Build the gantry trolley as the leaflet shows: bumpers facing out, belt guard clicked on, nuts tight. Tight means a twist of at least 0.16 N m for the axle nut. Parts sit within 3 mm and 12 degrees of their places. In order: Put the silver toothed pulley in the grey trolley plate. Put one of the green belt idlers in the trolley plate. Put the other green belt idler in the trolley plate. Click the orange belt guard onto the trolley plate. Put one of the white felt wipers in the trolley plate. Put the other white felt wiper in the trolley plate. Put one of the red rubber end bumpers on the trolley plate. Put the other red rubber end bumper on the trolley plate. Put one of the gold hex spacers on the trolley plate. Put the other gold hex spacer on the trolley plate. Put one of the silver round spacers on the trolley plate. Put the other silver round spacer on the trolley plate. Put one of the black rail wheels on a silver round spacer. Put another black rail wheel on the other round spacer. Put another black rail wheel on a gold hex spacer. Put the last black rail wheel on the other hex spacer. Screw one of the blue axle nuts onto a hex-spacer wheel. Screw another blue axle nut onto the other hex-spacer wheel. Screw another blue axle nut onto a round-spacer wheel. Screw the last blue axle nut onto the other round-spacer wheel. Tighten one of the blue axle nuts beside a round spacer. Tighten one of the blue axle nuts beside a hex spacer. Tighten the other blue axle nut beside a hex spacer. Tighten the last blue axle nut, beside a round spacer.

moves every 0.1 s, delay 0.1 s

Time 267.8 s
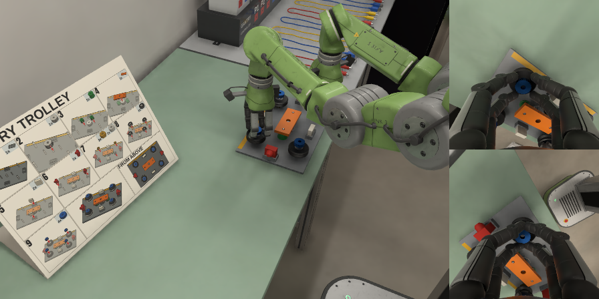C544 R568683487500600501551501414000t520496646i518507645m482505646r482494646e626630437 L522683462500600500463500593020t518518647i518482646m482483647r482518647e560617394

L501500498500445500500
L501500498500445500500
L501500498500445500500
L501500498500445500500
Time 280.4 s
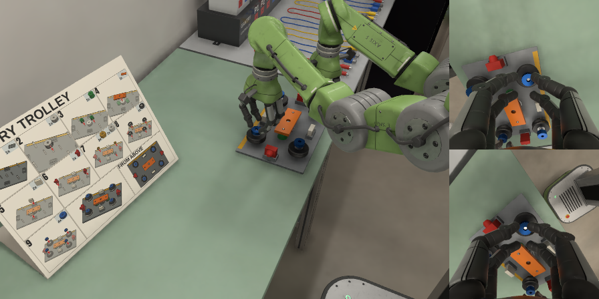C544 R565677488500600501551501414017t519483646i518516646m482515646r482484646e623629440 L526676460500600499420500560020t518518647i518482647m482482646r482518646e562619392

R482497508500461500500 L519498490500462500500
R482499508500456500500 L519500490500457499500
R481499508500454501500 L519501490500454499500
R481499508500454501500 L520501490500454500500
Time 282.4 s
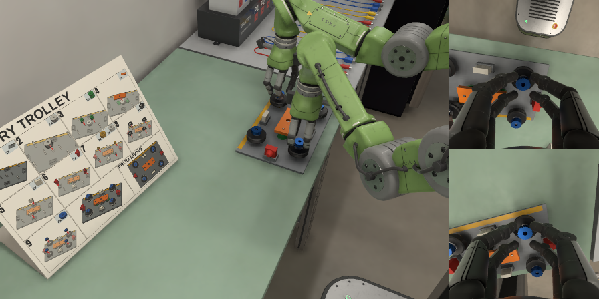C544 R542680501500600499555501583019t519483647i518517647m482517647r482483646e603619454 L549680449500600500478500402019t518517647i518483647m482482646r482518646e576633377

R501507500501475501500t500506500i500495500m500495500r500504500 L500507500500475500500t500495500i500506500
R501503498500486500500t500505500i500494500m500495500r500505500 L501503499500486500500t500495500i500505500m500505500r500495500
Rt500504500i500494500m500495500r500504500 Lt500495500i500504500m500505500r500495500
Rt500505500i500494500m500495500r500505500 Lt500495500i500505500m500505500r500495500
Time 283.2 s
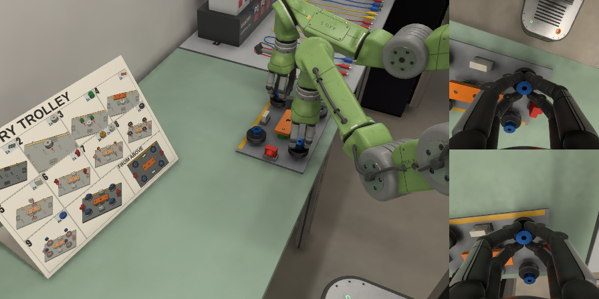C544 R542682501500600499559501581003t518489647i518507647m482508647r482492647e603619454 L549682449501600500473501404000t519506647i518492647m482490646r482513647e576633377

R501499497500557500500t500511496i500487494m500486494r500511494 L500499498500557500500t500490494i500517490m500518492r500480491
R501499497501556500500t500515493i500481489m500479489r500518489 L500499498500557500500t500487493i500520490m500519491r500479490
R501499497501557500500t500513494i500481490m500480490 L501498498500558500500t499490495r500482491
R501499497500557500500i500481490r500518491 L500498498501558500500i500516492m500516492
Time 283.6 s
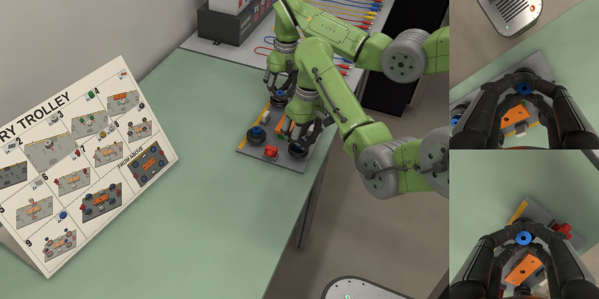C544 R542683500499600500600501498000t519493646i518505646m482502644r482496644e603623454 L549682449501600499405501467000t520502644i518496645m482495645r482506645e576632377

R500498497500557500500m500485492 L500498499501557500500i500517491
R500498497500556500500t499512494 L501498499500557501500
R500498498500556500500 L501498499500558501500
R500498498500557500500m500485492 L501498499500557500500
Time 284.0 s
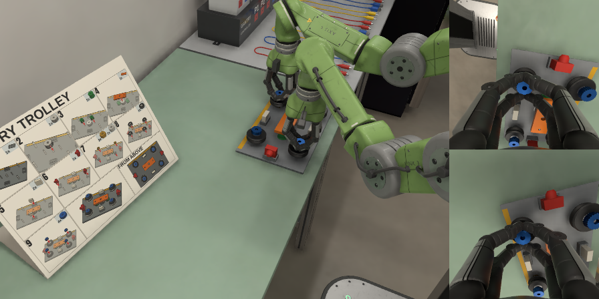C544 R541683500500600500565500424000t519493646i518504646m482501644r482495645e603625454 L549682448500600499414500551000t519502644i518496646m482495645r482506645e576631377

R500498498500557500500 L501498499501557500500
R500498498500557500500 L501498499501558500500
R501498499500557500500 L501498499500558500500
R501498499500557500500 L501499499500557500500
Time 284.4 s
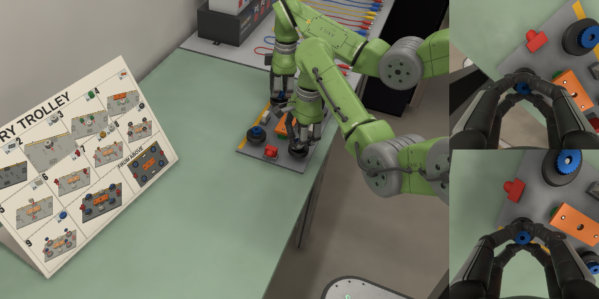C544 R541683501500600500485500401000t519493646i518504646m482501645r482495645e603627454 L549682448500600499482501598000t519502644i518496646m482495645r482506645e576629376

R501499499500557500500 L501499499500557500500
R501499498500557500500 L501498499500557500500t499492496
R502499498500556500500 L500498499500558500500
R502499498500556500500 L500498499501558500500m500517491
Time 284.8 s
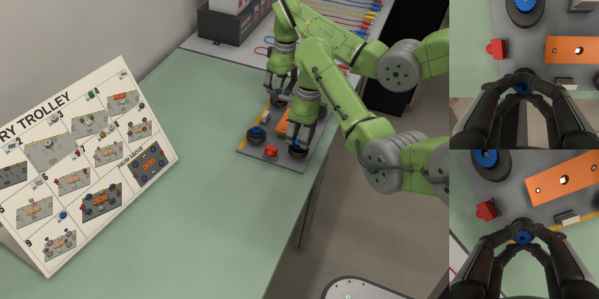C544 R540683502500600500416500446000t519493646i518504646m482501645r482496645e603629454 L549682448499600499563501578000t519501644i518495646m482495645r482506645e576627376

R502499498500557500500 L501498499501557500500
R502499498500557500500 L501498499500557500500
R502499498500557500500 L501499499500543500500t499493496i500517491m500516492r500484492
R502499497500557500500m500484491 L501499499500499500500t499500499i500509495m500508496r500492496
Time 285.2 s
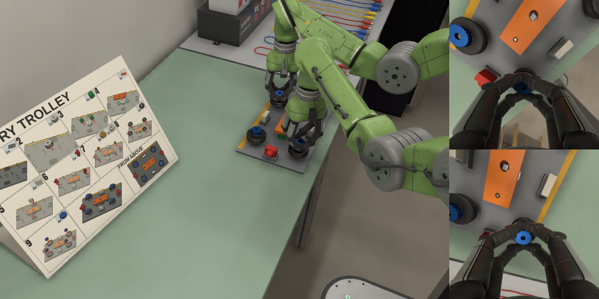C544 R541683502501600500404500528000t519493646i518504646m482503645r482497645e602630455 L549682448499600500599501511000t519501644i518495646m482495645r482506645e576625376

R502499497500557500500 L501498499500459500500t499510502i500495499m500495500r500504500
R502499498500557500500 L501498499500443500500t499515502i500487501m500486502r500513502
R502498498500542500500i500482490m500484491r500513492 L501498499501439500500t499516503i500485502m500485502r500514502
R501499498500499500500t499505497i500491494m500492495r500505496 L501499498500439500500t499511501i500486502m500486502r500513502
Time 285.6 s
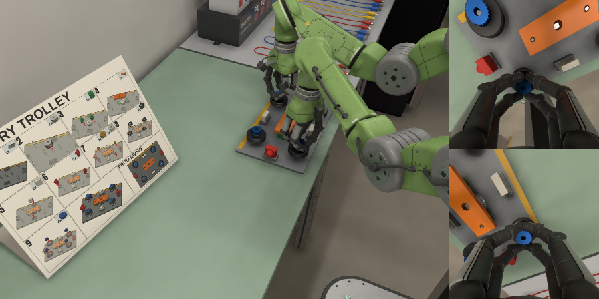C544 R542683502501600500446500584000t519495645i518504646m482503645r482497644e602631455 L549682449499600500575501566008t519513646i518489646m482489645r482511646e576626376

R500498498500459500500t499492501i500508500m500506500r500493501 L501500498500440500500t500503501i500494501m500493501r500505501
R501498497500442500500t499486503i500515502m500515502r500486503 L501500498500440500500i500499500m500499500r500501500
R501498497500439500500t499485503i500516503m500517503r500485503 L501500498500440500500t500498500i500502500m500502500
R500498497500439500500t499489502i500513502m500516503r500487502 L500500498500440500500r500499500
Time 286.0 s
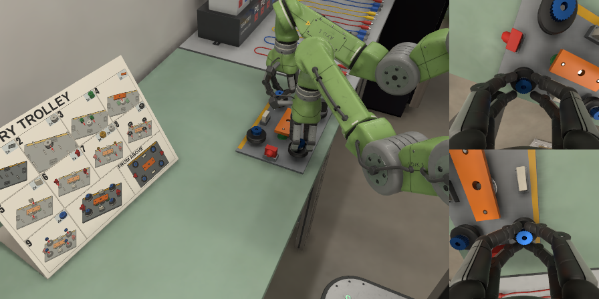C544 R542683502501600500410500543008t519487646i518511646m482510645r482489646e602631454 L550682449500600500494500600022t518518647i518481647m482480647r482519647e576628376

R500499498500440500500t500497500i500506501m500508501r500495501 L500500499500441500500m500502500r500499500
R500500499500440500500t500501500i500501500m500501500r500499500 L500499499500441500500
R500499499500440500500i500498500r500502500 L501499499500440500500
R501499498500440500500m500497500 L501499499500440500500
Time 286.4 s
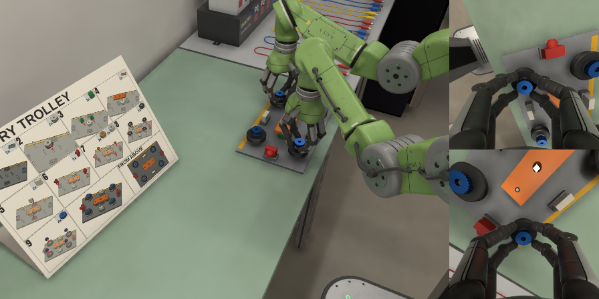C544 R541683501500600500411500455022t518482647i518519647m482520647r482481647e603630454 L549682448500600500418500558020t518518647i518482647m482482647r482518647e576630377

R502499498500440500500 L501499499500440500500
R502499499500440500500m500499500 L501499499500440500500
R501499499501441500500e500493500 L500499499500441500500
R500499499501441500500 L500499499500441500500
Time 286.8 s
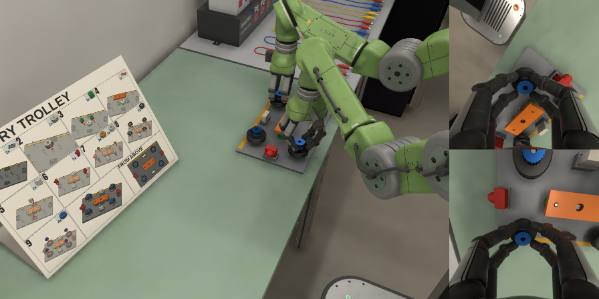C544 R541683501500600500490500400019t518482647i518518647m482518647r482483647e603627454 L550682449500600500408500462020t518518647i518482647m482483647r482518647e576631377

R501500499500440500500 L500500498500440500500
R501500498500440500500 L501500499500440500500
R501498499500440500500 L501499499500440500500
R501498499500440500500 L500499498500440500500
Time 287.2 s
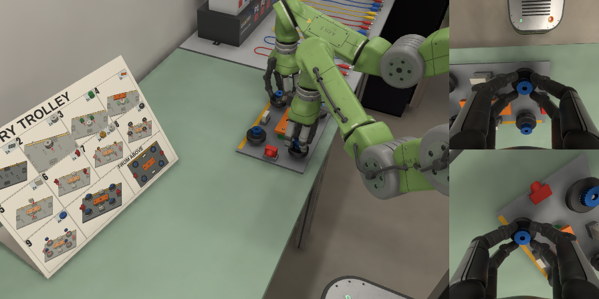C544 R541683500500600500572500431019t518482647i518518647m482518647r482483647e603625454 L549682449500600500472500404019t518518647i518482647m482483647r482518647e576632377

R501499499500441500500 L500499499500440500500t500496500i500504500m500504500r500496500
R501499499501441500500 L500500499500440500500t500495500i500506500m500505500r500495500
R500499499500440501500 L500499499501441500500t500495500m500505500r500495500
R500499499500440500500 L500498498501441500500t500495500i500506500m500505500r500495500
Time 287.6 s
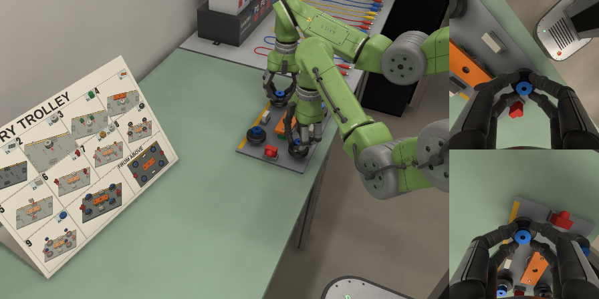C544 R542683500500600500599500513019t518482647i518518647m482518647r482483647e603623454 L549682449500600500558500418010t518513647i518487647m482487647r482514647e576633377

R500499500500440500500t500505500i500495500m500495500r500505500 L500499498500448500500t500495500i500506500m500505500r500495500
R501499499500440500500t500506500i500494500m500494500r500506500 L500500499500470500500t500495500i500506500m500505500r500495500
R501499499500441500500t500506500i500494500m500494500r500506500 L501500499500490500500t500499500i500506500m500502500r500495500
R500499499500441500500i500494500m500494500r500506500 Lm500500499r500494500
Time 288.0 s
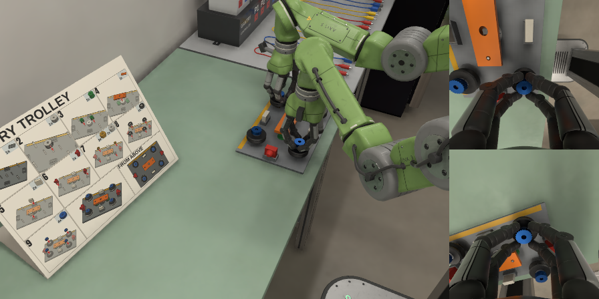C544 R542683501500600500552500585009t518487647i518513647m482513647r482488647e603620454 L549682449500600500590500456000t518509647i518492647m482490647r482510647e576633377

R500499499500448500500t500500499i500498499m500494499r500506499 Lt500496498i500506497m500506497r500494497
R500499499500470501500m500494499r500506499e499493501 Lt500490496i500513493m500514494r500487494e500501501
R501499498500490500500t500502499i500496498m500498499r500502499 Lt500486493i500519489m500521490r500481489
Rt500508498i500489496m500492496r500508496 Lt500486494i500520489m500520491r500482490
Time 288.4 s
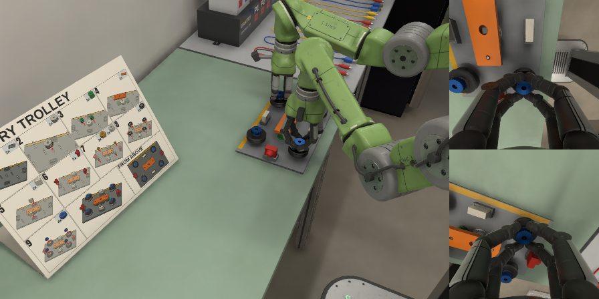C544 R542683501500600500505500600007t518488646i518512647m482508647r482493647e603618454 L549682449500600500589500455000t519504645i518497645m482494645r482505646e576633377

Rt500510497i500486495m500489495r500511495 Li500517491
Rt500509497i500486495m500489495r500511495 Lm500514493
R501499499500501501500t500508496i500487494m500487494r500512494 L501498499500501500500t499491495i500516492m500513493r500487494
R501498499500518501500t500507497 L501498499500518500500t499490495i500518491m500515492r500485493
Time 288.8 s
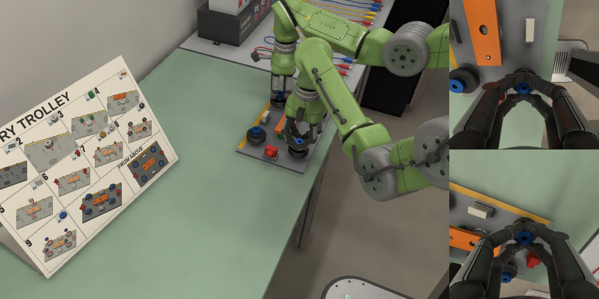C544 R542683501500600499506501600000t519494645i518506646m482506646r482494645e603618454 L549682449500600500589500455000t519503645i518497646m482497645r482503644e576633377

R501496499500541500500 L502498499500542500500i500517491m500514493r500486493
R502496499500555500500t499507497i500487494m500489495r500511495 L502498499500556500500t499492496i500516492m500512494r500487494
R502496498500559500500t499507496i500486493m500487493r500513494 L502499499501559500500t499492496r500486493
R502496498501560500500t499509496i500484492m500485492r500515493 L502499498501560500500t499490495i500519490m500514492r500484491
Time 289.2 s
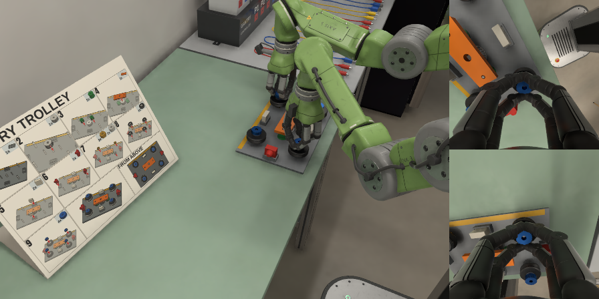C544 R542683501500600499571501571000t519496644i518503645m482503645r482497644e603620454 L549682449500600500536500407000t520502645i518496646m482498645r482505646e576633377

R502496497501560500500r500515492 L502499498500560500500i500520489m500515492r500482490
R502496497500559500500 L502499498500560500500
R501496497500559500500t499510495i500485492m500484492r500517491 L502499498500560500500
R501497497500559500500 L502499498500560501500
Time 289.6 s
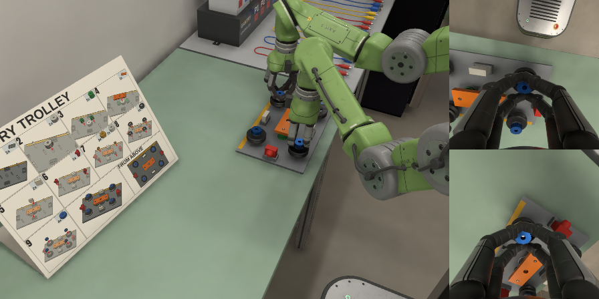C544 R542683500500600500599500489000t519495645i518502645m482502644r482496646e603623454 L549682449501600500450501414000t520502645i518496647m482499645r482505646e576632377

R501497497501559500500 L502499498500560501500
R500497498501560500500 L501499498500560500500t499490495
R500497498500559500500 L501499498500560500500
R500497498500559500500 L501499498500560500500
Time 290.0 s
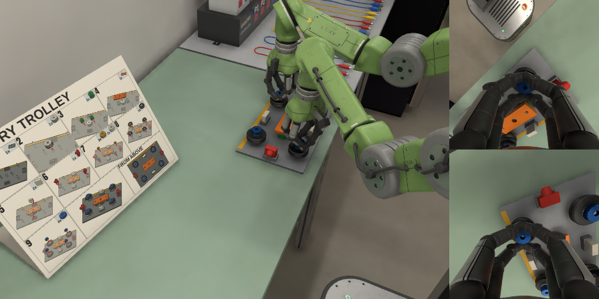C544 R541683500500600500555501416000t520495646i518502645m482502645r482495646e603625454 L550682449500600500401500486000t520502645i518495647m482499644r482506646e576631377

R500498498500559500500t499512494 L501499498500560500500
R501498498500559500500 L501499498500560500500
R501498498500560500500 L501499498500560500500t498490495
R502498499500560500500m500485492 L500499498501560500500
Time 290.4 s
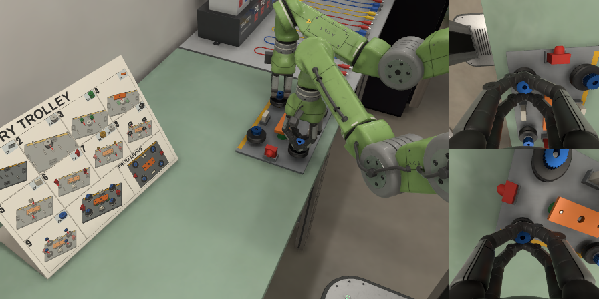C544 R541683501500600500480500402000t520495646i518502645m482501645r482495646e603627454 L550682448500600499420501560000t520502645i518495647m482499644r482506646e576630377

R502498498500559500500i500485492 L500499499501559500500e499499500
R502498498500559500500 L501499499500560500500
R502498498500559500500t499512494i500484491m500484491r500518490 L501499499500560500500r500481490
R502498497500559500500 L501499499501560500500
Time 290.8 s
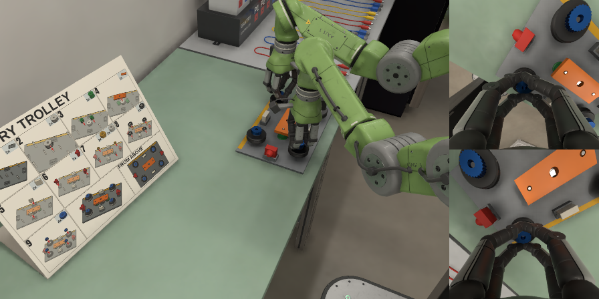C544 R541683502500600501407500463000t520496645i518502645m482502645r482497646e603630454 L549682448500600499508501600000t520500645i518494648m482499645r482505646e576629377

R501498497499560500500r500518490 L501499499501560500500
R501499497499560500500 L501499499500560500500
R501498497500559500500 L501499499500560500500i500522488
R501499497500559500500m500483491 L501499499501560500500
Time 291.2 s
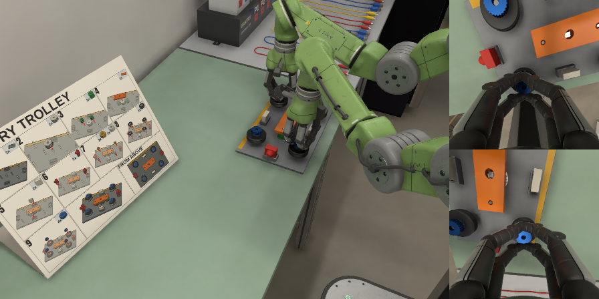C544 R542683502501600500413500549000t520497645i518503645m482503645r482497646e602631455 L549682448499600499583501556000t520500644i518494648m482499645r482504646e576627376

R501499497500557500500i500483491 L501499499501558499500i500521488m500514492r500483491
R501498497500524500500t499507496i500487493m500487493r500514492 L501499499500524499500t499496497i500517490m500510494r500487492
R501498497500476500500t499497499i500499498m500500498r500501497 L501499499500476500500t499506500i500505495m500498499r500499497
R501498497500448500500t499487502i500511501m500512501r500489500 L501499499500448500500t499515502i500493498m500487501r500510500
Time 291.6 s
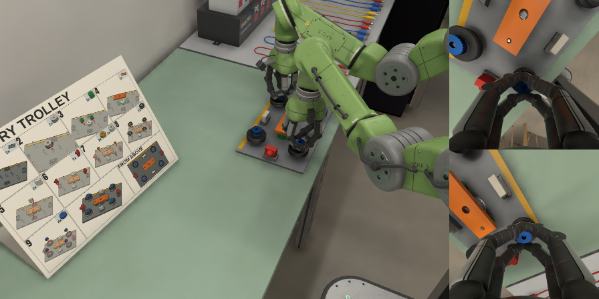C544 R542683502501600500432500573000t520498644i518504645m482502645r482497646e602631455 L549683448500600500596500528000t520501644i518495646m482498644r482503645e576626376

R501498497500440500500t499484502i500514501m500515502r500486501 L502498499500441500500t499516502i500487500m500485502r500514502
R500498497500439500500t499485503i500514502m500517503r500485502 L501498499500439500500t499515502i500486501m500484503r500516503
R500500497500439500500t499493501i500510501m500513502r500490501 L500499498500440500500t499507501i500489501m500488502
R500500498500439500500t500499500i500503500m500504500r500497500 L500499498500440500500t500501501i500496501m500496501r500503501
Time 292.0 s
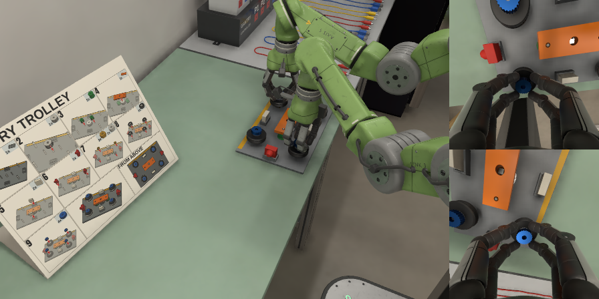C544 R541682501500600500400500493022t519481647i518518647m482519647r482482647e603630454 L549682448500600500538500592022t518519646i518482646m482481647r482518647e576628376

R500499499500440500500t500502500m500499500 L500500498500440500500i500500501m500501500r500499500
R501499499500440499500i500498500r500502500 L500500499500440501500i500502500
R502499499500440499500t500501500 L501499499500440501500
R502499498500440500500e500493500 L501499499500441500500
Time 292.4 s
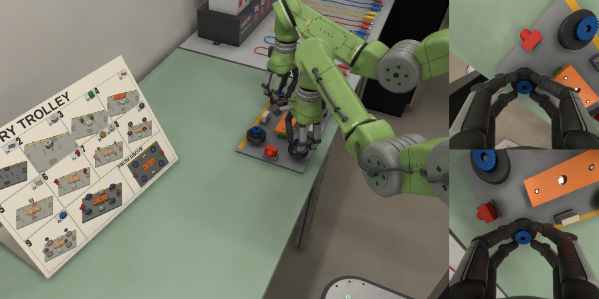C544 R541682501501600500444501417020t519482647i518518647m482518647r482482647e603629454 L549682448500600500451500587021t519518647i518481647m482482647r482518647e576630376

R502499498500441500500 L501499499500441500500i500501500e499504501
R501499499500441500500 L501500499500440500500
R501499499500440500500 L501500499500440500500
R501499499500440500500e501492500 L500499499500440500500
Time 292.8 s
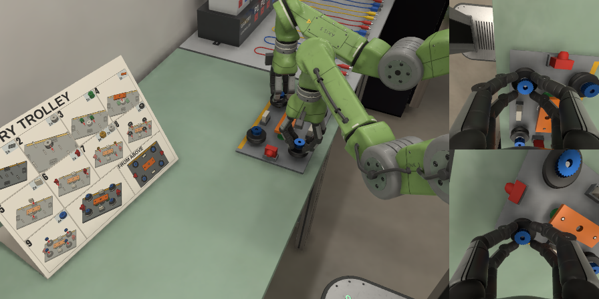C544 R541682500500600500530500404019t519482647i518518647m482518647r482483647e603627454 L550682449500600500401500517020t519518647i518482647m482482647r482518647e576631377

R501499499500440500500 L500499499500440500500
R501498499500440501500 L500499499500440500500
R501499499500440501500 L501500499500441500500
R500499499501441500500 L500499499501441500500
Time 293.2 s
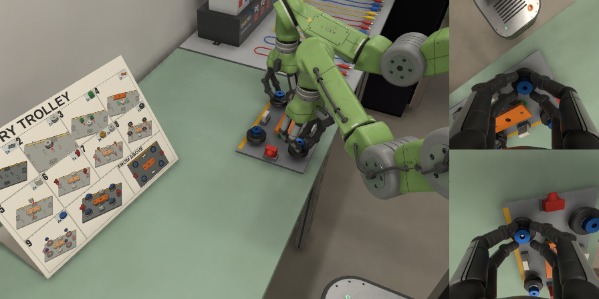C544 R542682500499600500593500464019t519482647i518518647m482518647r482483647e603624454 L550682449500600500425500433020t519518647i518482647m482482647r482518647e576632377

R500499499501441500500 L500499499501440500500
R500499499500440500500 L500499498500440500500
R501499499500440500500t500501500i500498500m500498500r500501500 L500499499500440500500t500498500i500501500m500501500r500498500
R501499499500440500500t500505500i500495500m500494500r500505500 L500500499500440500500t500494500i500505500m500505500r500495500
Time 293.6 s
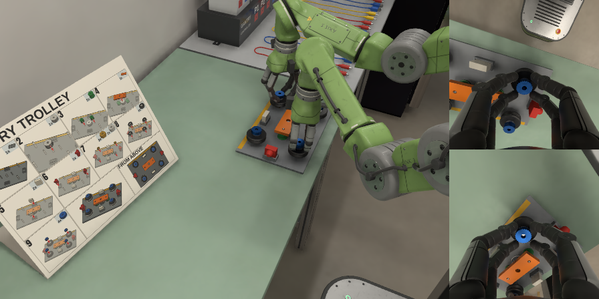C544 R542682500500600500587500550019t519483647i518517647m482518647r482483647e603622454 L549682449500600500506500400019t519517647i518482647m482482647r482517647e576633377

R500499499500440500500i500494500 L501499499500441500500r500495500
R500499500500441500500t500505500i500494500m500494500r500505500 L500499499500441500500t500494500i500505500m500505500r500495500
R500499499500442500500t500505500i500494500m500494500r500505500 L500500498500441500500t500494500i500506500m500505500r500494500
R500499499500458500500t500505500i500494500m500494500r500505500 L500499498501458500500t500494500i500505500m500505500r500495500
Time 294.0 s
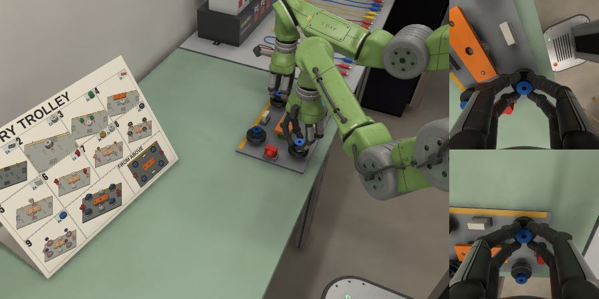C544 R542682501500600500516500599007t519489647i518511647m482511647r482488647e603619454 L549682449500600500581500441006t519510647i518488647m482488647r482512647e576633378

R501499498500482500500t500501500i500499500m500494500r500505500 L501499499501482500500t500494500i500506500m500505500r500494500
R501499498500496500500t500499500i500500499m500495500r500505500 Lt500499500i500506500m500501500r500494500
Rt500502499i500495498m500496498r500502499 Lt500496497i500506497m500506497r500494497
R501499499500501500500t500508497i500487495m500490495r500508496 Lt500492495i500511494m500512494r500488494
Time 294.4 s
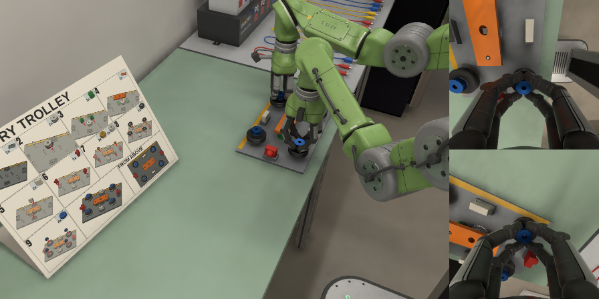C544 R542682501500600500499500600005t519490647i518511647m482507648r482493647e603618454 L549682449500600500589500455000t519507647i518493647m482490647r482508648e576634377

R501499499500518500500t500512495i500482493m500485492r500513493 L501499499500518500500t500490495i500513492m500515493r500486492
R501498499500542500500t500512495i500482492m500485492r500514493 L501498499500542500500t499488495i500516492m500516493r500485492
R502498498500556500500t499511495i500482491m500483491r500516492 L501498499500556500500t499488495i500517492m500516493r500484492
R502497498500560500500t499509495i500483490m500484491r500515492 L502498498500560500500t499490495i500517492m500517492r500482491
